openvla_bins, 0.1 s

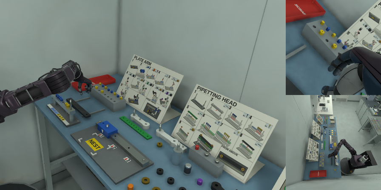R -335 -17 1491, -8 89 45, 67 -29 68, 28, tips 12 18 104, 20 59 105, 5 59 105, -8 34 54, -18 34 48. Base. Camera 800, 7 -89 -45

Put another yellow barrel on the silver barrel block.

139 122 142 128 128 128 91 128 128 128 128 128 128 128 128 128 128 128 128 128 128 128 128 128 128
